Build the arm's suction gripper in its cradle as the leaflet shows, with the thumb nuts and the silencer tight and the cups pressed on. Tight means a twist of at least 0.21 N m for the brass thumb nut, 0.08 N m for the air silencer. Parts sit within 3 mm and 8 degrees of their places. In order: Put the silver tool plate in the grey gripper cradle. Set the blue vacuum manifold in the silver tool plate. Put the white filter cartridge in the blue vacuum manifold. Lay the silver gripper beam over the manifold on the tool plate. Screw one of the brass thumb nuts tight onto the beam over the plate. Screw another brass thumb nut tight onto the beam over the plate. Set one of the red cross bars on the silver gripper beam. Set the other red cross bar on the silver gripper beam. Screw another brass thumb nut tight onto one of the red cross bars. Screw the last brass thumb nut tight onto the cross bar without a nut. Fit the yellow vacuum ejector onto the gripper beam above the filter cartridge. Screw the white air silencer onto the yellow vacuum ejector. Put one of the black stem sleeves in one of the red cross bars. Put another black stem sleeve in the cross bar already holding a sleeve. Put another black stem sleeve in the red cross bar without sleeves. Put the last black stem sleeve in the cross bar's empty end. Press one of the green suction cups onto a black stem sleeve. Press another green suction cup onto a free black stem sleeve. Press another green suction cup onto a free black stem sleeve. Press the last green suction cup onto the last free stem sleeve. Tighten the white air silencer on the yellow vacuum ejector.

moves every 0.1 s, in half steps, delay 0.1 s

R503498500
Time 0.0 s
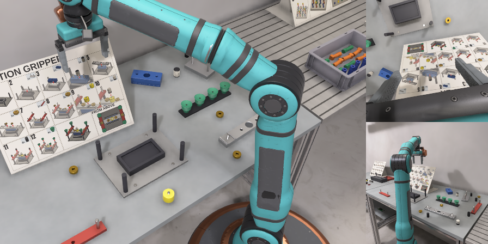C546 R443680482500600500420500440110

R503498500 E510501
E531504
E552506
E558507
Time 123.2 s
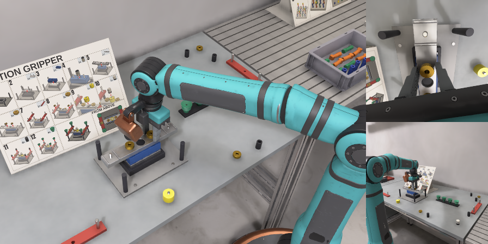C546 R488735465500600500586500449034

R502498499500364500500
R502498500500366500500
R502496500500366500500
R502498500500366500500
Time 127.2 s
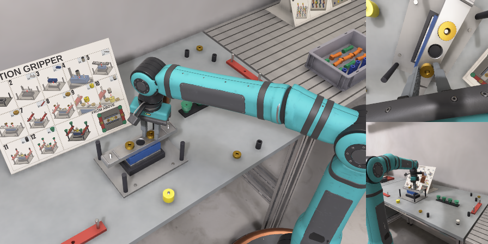C546 R488735465500600500412500547027

R503498501500636500500
R503498500500636500500
R503498500500636500500
R503498499500636500500
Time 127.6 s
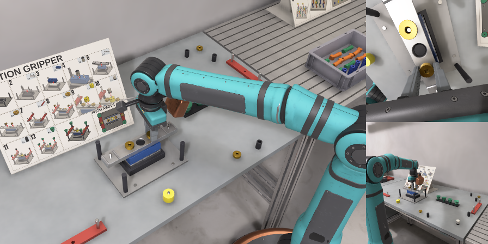C546 R488735465500600500461500592027

R502498501500628500500
R502498500500594500500
hold
R502498500500520500500
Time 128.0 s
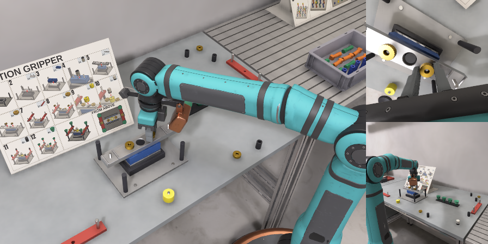C546 R488735465500600500527500596027

hold
hold
hold
R503498501500500500511
hold
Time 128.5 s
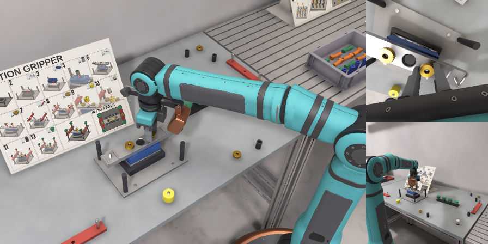C546 R488735465501600500529500596027

hold
hold
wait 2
R501474497
R497452490500498500500
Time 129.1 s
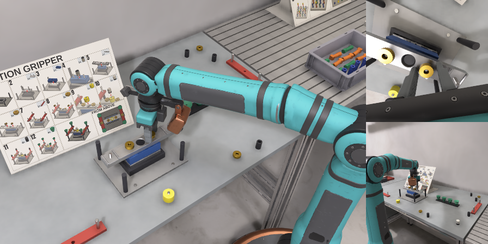C546 R488735465501600500529500596038

R479448460500488500500
R459460429500476500500
R442478402500466500500
R434490391500462500500
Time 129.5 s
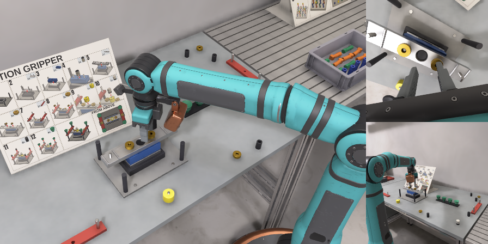C546 R484728458501600500522499598038

R433498387500462502500
R434504386498462502500
R434510385498462502500
R433514386498462500500
